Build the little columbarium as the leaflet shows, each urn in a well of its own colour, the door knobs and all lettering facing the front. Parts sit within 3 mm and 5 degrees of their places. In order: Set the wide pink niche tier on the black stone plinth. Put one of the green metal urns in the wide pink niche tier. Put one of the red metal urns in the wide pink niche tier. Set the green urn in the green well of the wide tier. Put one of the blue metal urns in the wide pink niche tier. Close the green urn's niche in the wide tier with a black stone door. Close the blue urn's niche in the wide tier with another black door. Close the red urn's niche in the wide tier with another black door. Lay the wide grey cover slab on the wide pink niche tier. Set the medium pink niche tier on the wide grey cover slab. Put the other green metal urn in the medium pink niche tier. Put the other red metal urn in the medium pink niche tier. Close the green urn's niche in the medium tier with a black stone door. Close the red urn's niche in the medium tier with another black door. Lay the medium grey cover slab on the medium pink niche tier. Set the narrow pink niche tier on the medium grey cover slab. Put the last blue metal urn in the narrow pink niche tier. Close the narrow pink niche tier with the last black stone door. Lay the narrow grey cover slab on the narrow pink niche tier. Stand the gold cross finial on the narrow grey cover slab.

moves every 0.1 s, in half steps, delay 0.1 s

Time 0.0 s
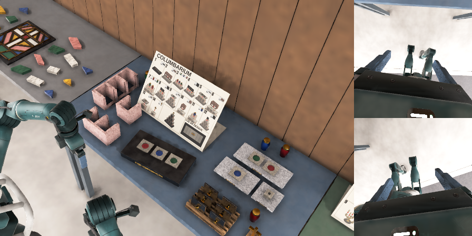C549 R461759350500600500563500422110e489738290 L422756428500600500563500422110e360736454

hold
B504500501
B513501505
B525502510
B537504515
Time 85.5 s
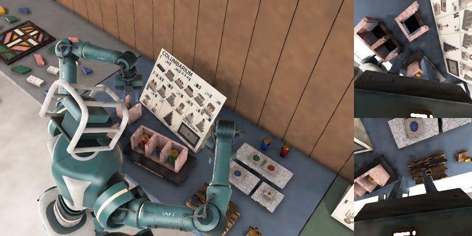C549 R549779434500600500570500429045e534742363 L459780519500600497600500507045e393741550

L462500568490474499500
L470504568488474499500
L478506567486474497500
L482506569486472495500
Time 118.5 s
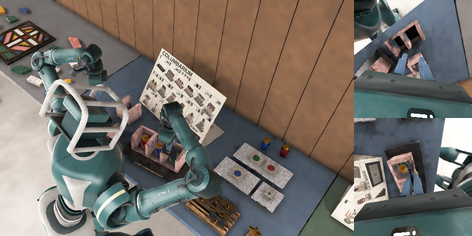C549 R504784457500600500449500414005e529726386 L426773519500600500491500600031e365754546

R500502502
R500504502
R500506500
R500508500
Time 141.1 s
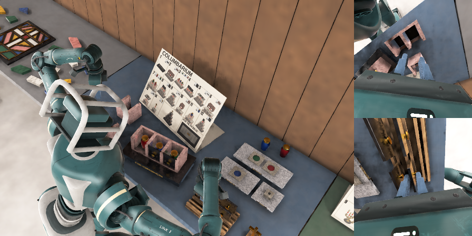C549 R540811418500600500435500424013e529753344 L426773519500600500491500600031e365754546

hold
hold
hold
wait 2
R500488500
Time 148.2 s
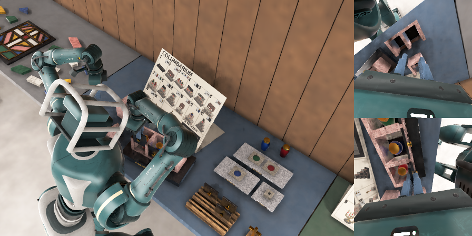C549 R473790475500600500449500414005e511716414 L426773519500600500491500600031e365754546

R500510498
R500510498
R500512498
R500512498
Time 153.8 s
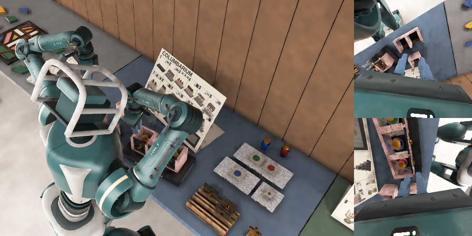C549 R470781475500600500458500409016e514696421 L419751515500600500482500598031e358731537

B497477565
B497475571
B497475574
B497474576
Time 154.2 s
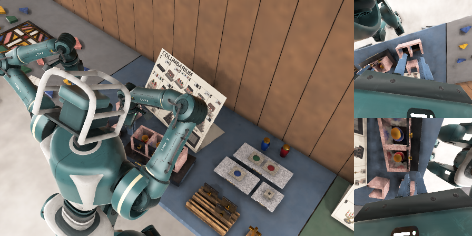C549 R464781474500600500477500403016e518696430 L407751503500600500462500593031e343731514

B497473578
B497473577
B497474575
B497476570
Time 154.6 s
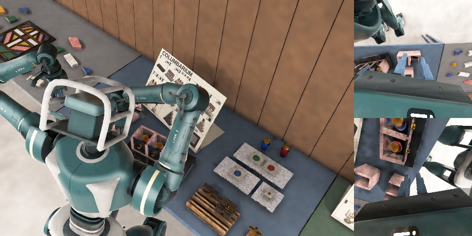C549 R457781472500600500501500400016e520696442 L395751486500600500442500581031e330731482

B497479562
B497481555
B498484547
B498487537
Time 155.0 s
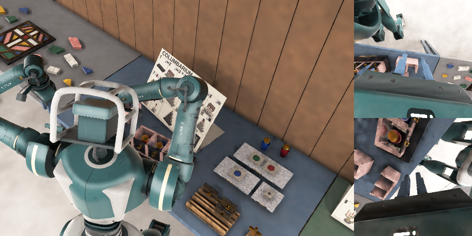C549 R453781469500600500519500402016e520696451 L389751472500600500428500569031e326731454

B499491526
B499495515
hold
hold
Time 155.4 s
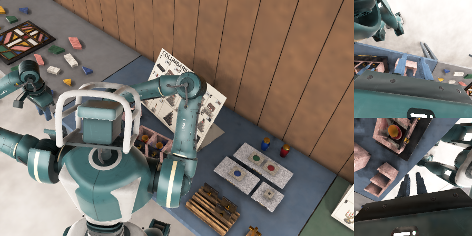C549 R451781468500600500526500403016e519696456 L387751466500600500423500564031e326731442

hold
hold
R510500499500502500505
R524500499500504500507
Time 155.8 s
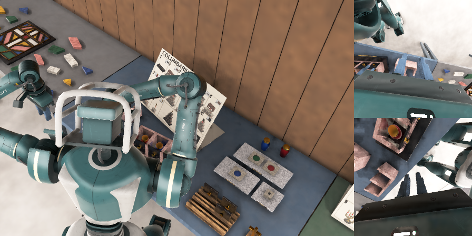C549 R451781468500600500525500403017e519696456 L387751466500600500423500564031e325731442

R544502498500508500500
R560502497500510500505
R570502496500512500500
R576504496500512500506e568496470
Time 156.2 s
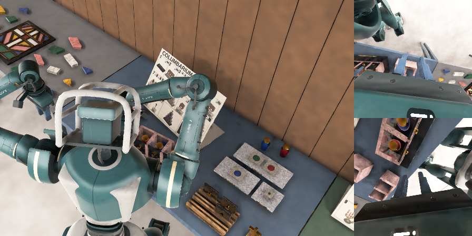C549 R462781468500600500519500402028e528696453 L387751466500600500423500564031e326731442

R580504496500512500500
R580504498500514500505
R580504498500514498500
R580502498500514498506
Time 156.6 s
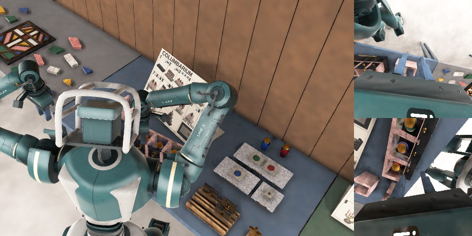C549 R479782467499600500509500400039e543696446 L387751466500600500423500564031e325731442

R578500498500514498500e563514453
R578500498500512500506
R578502496498512500500
R580504494498514498505
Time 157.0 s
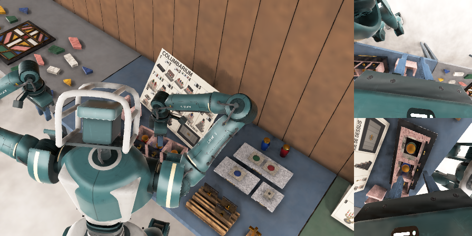C549 R497782467499600500499500400051e558700436 L387751466500600500423500564031e326731442

R578506496500514498500e563542449
R576506496500514498506e567562454
R574504496500512498500e563574455
R574502496500512498505
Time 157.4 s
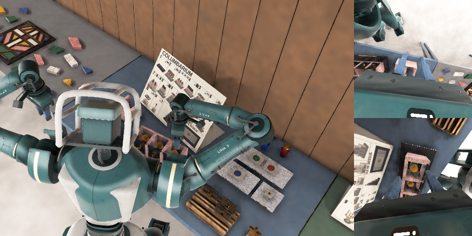C549 R514783465499600500489500401062e573711425 L387751466500600500423500564031e326731442

R576502496500514500500
R578502496500514500506e539566446
R578504496500514498500
R580508498500514498505
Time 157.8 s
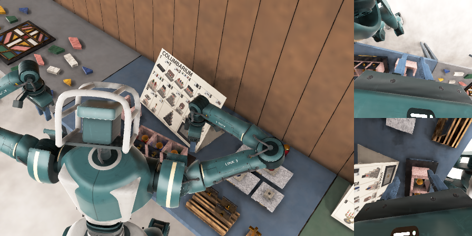C549 R531784464499600500479500402073e583726413 L387751466500600500423500564031e325731442

R578508500500512498500
R578508498500514498505
R580510498498514498500
R578512498498514500503
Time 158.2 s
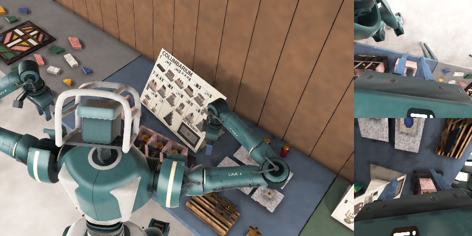C549 R548786464499600500469500405083e587738402 L387751466500600500423500564031e325731442

R574516498500514500500
R572522498500514498504
R572524498500514498500
R572522500500514498504
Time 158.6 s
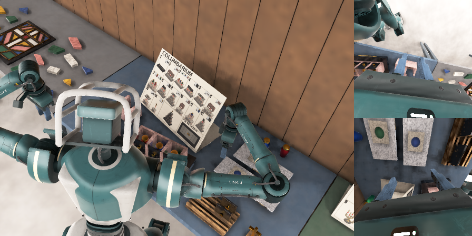C549 R564790463499600500459500409090e588746394 L387751466500600500423500564031e325731442

R572522500500516498500
R572520500500516500504
R574520500500514500500
R574520500500514498503
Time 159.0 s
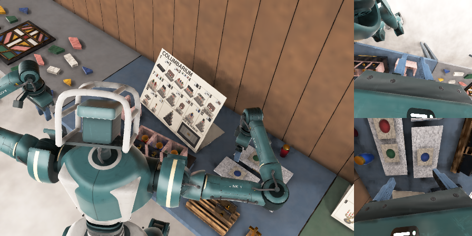C549 R580795463499600500449499414098e588751390 L387751466500600500423500564031e325731442

R574522500500514498500
R574524498502514498504
R572530498500514498500
R566536500500514500500
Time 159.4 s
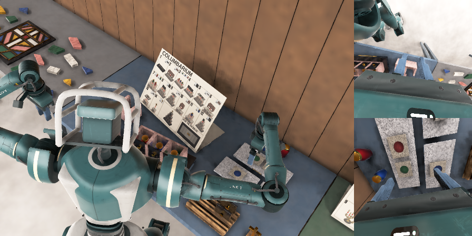C549 R597800463500600500440500420105e587752389 L387751466500600500423500564031e325731442

R548548501500510500500
R528558502
R512546501
R504528500
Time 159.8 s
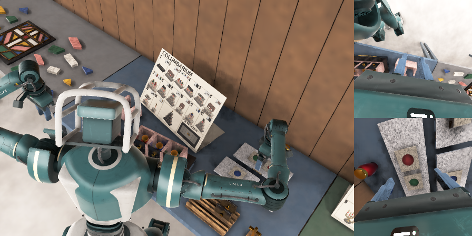C549 R606811463499600500435499424105e588751390 L387751466500600500423500564031e325731442

R498512500
R498504500
hold
R500500498500502500500
hold
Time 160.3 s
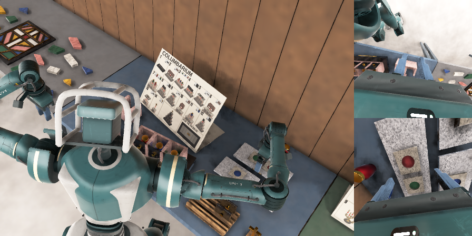C549 R606813463500600500435500424105e588751391 L387751466500600500423500564031e325731442

R500500500
hold
R500504500
R500510500
R502520502
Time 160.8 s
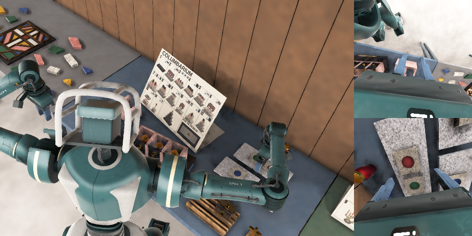C549 R606813463500600500435500424105e588751390 L387751466500600500423500564031e325731442

R502528502
R500530502
R498528500
R498522500
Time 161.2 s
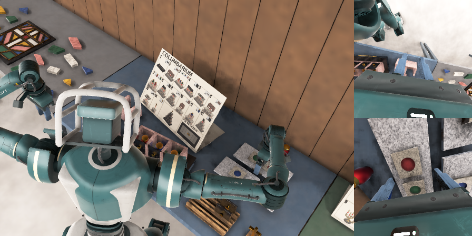C549 R606819463500600500435500424105e588751392 L387751466500600500423500564031e325731442

R500514500
R500506500
hold
hold
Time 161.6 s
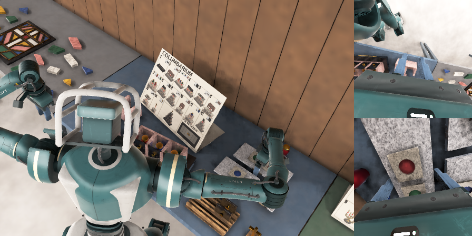C549 R606822463500600500435500424105e588751392 L387751466500600500423500564031e325731442

R500500500500498498460
R500500500500498500460
R500500500500500500460
R500500500500500500460
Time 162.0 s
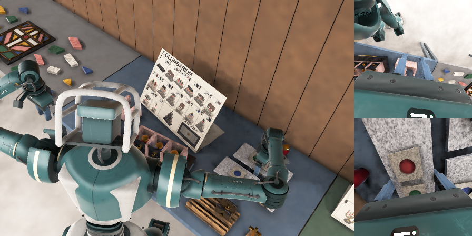C549 R606822463500600500435500424094e588751392 L387751466500600500423500564031e325731442

R500500500500500500490
R500500500500500500490
R500500500500500500490
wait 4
R500490500 L504504504
R500478500 L510508509500500500505
R500454504 L515514517e507496514
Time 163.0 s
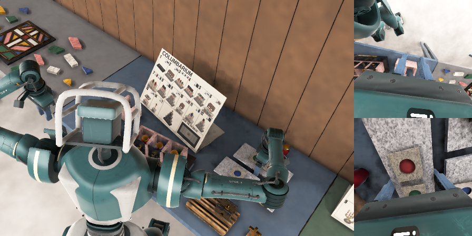C549 R606822463500600500435500424094e588751392 L388751467500600500423500564031e326731442

R496436502 L519520523
R482426495 L523524527500500500497e511492525
R469430488 L524524529
R455448484500498500500 L524526529
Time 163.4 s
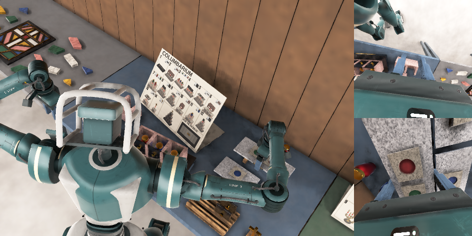C549 R604809462500600500435500424094e587752389 L393756472500600499423500564033e328729446

R445460479 L526524529
R439468477500498500500 L526524529
R435472474500496500500 L524524529
R433472474 L524524531
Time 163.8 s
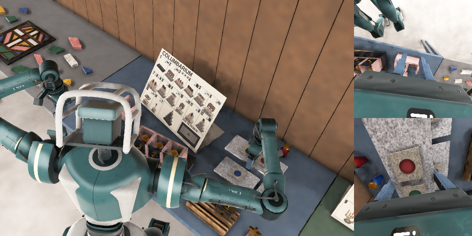C549 R591801457501600500436500423094e586755384 L399761479500600499423500564033e331725451

R433472474500498502500 L524522531500502498503
R433474474500496502500 L526522531
R435476472 L526524529
R435474474 L526524529502500500500
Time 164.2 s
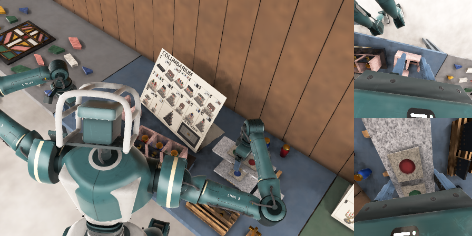C549 R577796452500600500438500421094e585758379 L404766486500600499424501565036e335722457

R435474476500496502500 L524524529
R433478482 L524524529
R432482492500496500500 L524522529
R430486506500496500500 L526524531500500498505
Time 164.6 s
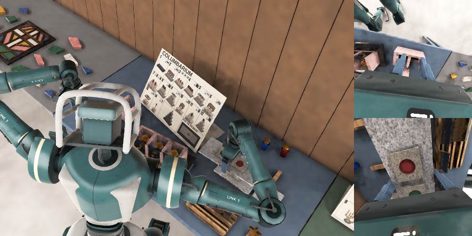C549 R563792447500600500440500420094e584758378 L410772492500600500424500565036e340719463

R429490516 L528524532
R431494524500496502500 L528524532500500500497
R434496528 L526522529
R434496528500496500500 L525524527
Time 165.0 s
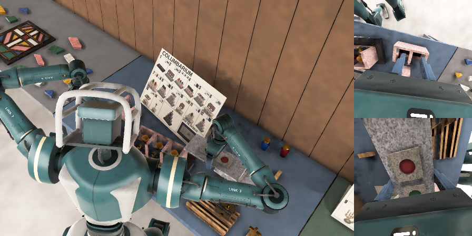C549 R548791451500600500442500419094e587752387 L416777499500600499424500565038e347718470

R432496526 L525528527
R430494528500496502500e498452576 L523532525
R432494530500496502500 L519534521e523500521
R432494528 L515538517502500500505
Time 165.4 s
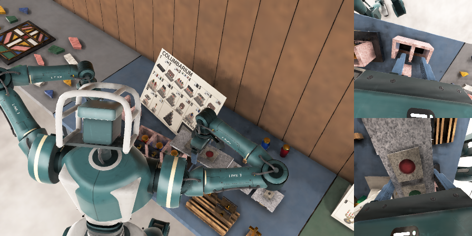C549 R534791457500600500444500417094e588743403 L422783505500600499424500565038e353718476

R432496526500496500500 L509542513
R432496528 L506544508
R430496528502496502500 L502544504500500498497
R432496526 L500544502
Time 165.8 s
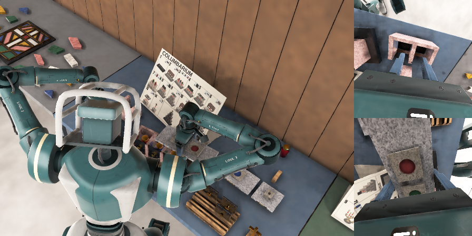C549 R519791463501600500446500416094e583733421 L424793507499600500424500565043e356720480

R432494526500496500500e458468574 L500542500
R432494528 L500530498e506506506
R432494528500498502500 L498518498
R437494525502496502500 L498506500
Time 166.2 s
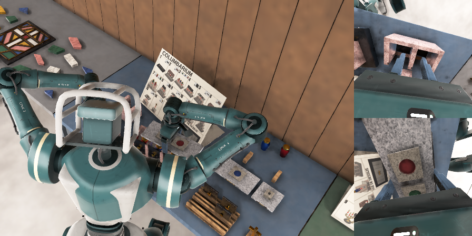C549 R504791469501600500447500415094e574726438 L424800508500600500424500565040e357723482

R443496523 L500504498
R457496518500498500500
R473498511
R488500505
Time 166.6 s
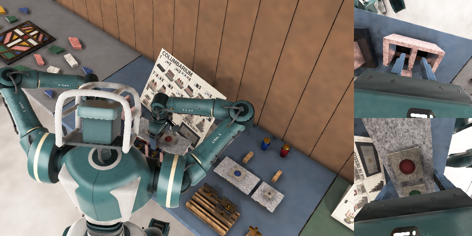C549 R494791473500600500449500414094e565723450 L424801507500600500424500565040e357723482

R498506504
R500514502
R500518500
R500514498
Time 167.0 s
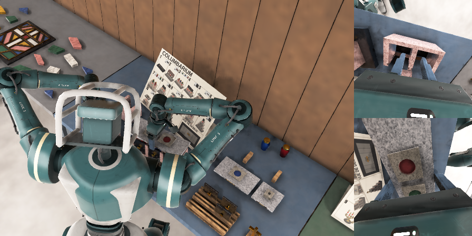C549 R493794474500600500449500414094e563725452 L424801507500600500424500565040e357723482

R500508500e498498500
hold
hold
hold
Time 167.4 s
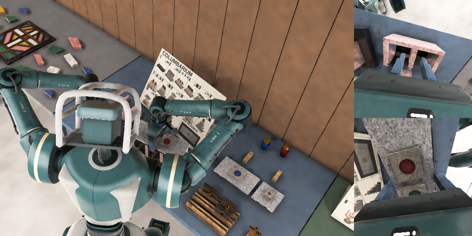C549 R493796474500600500449500414094e563725452 L424801507500600500424500565040e357723482

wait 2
R502498498
R502500498500498500500
R502502498
R500500500
R500500500
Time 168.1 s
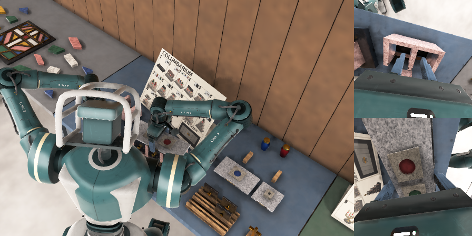C549 R493797474500600500450500413094e563726452 L424801507500600500424500565040e357723482

R500500500
R500500498
R500500498
R498500500
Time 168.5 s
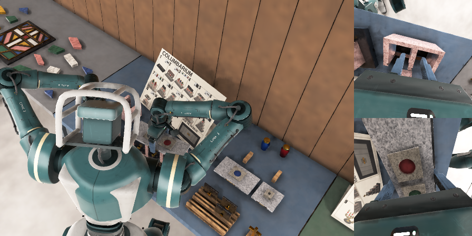C549 R493798474500600500450500413094e563726453 L424801507500600500424500565040e357723482

R498500502
R500500502
hold
R500498500
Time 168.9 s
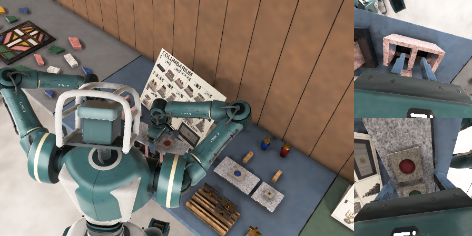C549 R493799474500600500450500413094e563727453 L424801507500600500424500565040e357723482

R500500500502500500500
R500496500500500500500
hold
hold
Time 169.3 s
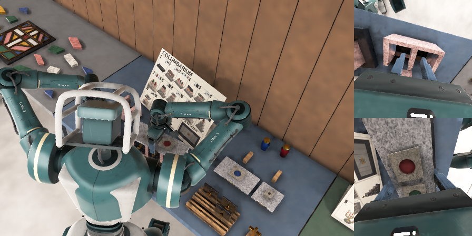C549 R493800474500600500450500414094e563727453 L424801507500600500424500565040e357723482

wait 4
R500494500502500500500
R500496500
hold
R500498498
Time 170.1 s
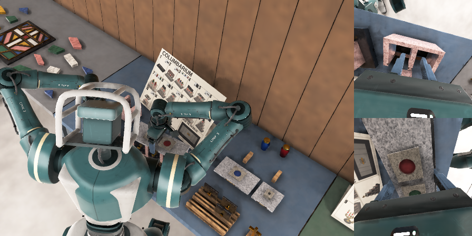C549 R493800474500600501450500414094e563727453 L424801507500600500424500565040e357723482

hold
R500498498
R500498498
R500498498
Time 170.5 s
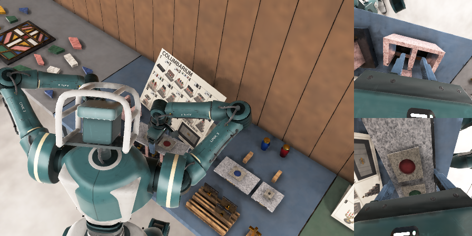C549 R493800474500600501450500414094e563727453 L424801507500600500424500565040e357723482

R500498498
R500498498
R500500498
hold
R500500500
hold
R500502500
R500504500
R500496500
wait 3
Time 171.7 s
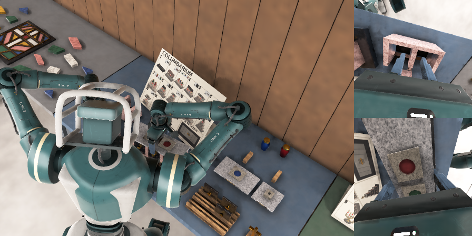C549 R493800474500600500450500414094e563727453 L424801507500600500424500565040e357723482

hold
hold
R500500500500500500514
R500500500500500500510
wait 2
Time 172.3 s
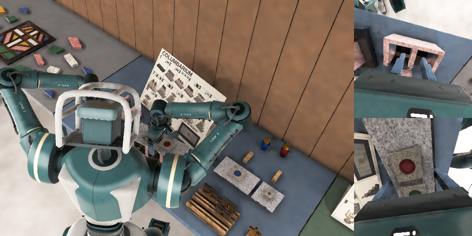C549 R493800474500600500450500414104e563727453 L424801507500600500424500565040e357723482

L500500500500500500503
R500492500 L500504500
R500482498 L498508500500500500496
R502462500 L498516500
R504442500500500500497 L500522500500502500492
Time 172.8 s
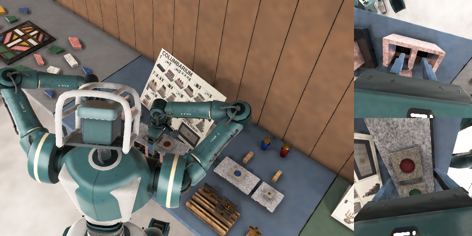C549 R493798474500600500450500414104e563727453 L423802507500600500424500565042e357724482

R522440497502502500507 L500528500
R544454492502504502496 L500532500
R563472487502506504500 L500530500
R573488486502506504493 L500528500
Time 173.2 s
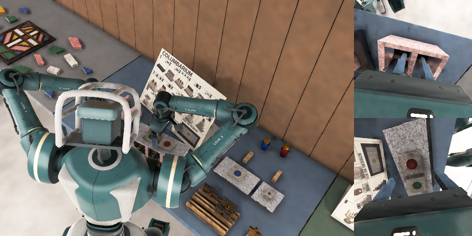C549 R498787473499600501449501414101e568723445 L423808507500600500424500565034e358726484

R577496486502506504500e555526417 L500522500
R577496488504508504496 L500516498500500500466
R577498486504508504500 L500508498
R579500488502506504496
